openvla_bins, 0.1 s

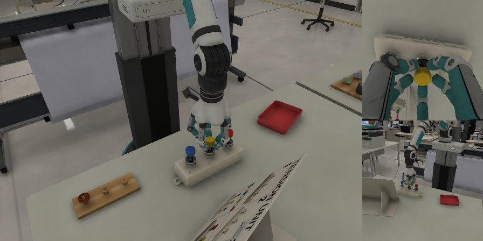R 84 58 772, 4 79 61, 97 11 -22, 34, tips 0 -25 147, 24 -7 146, 14 20 146, -14 20 146, -24 -8 147. Camera 628, -5 -79 -61

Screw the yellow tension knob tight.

128 128 128 126 96 103 55 128 128 128 128 128 128 128 128 128 128 128 128 128 128 128
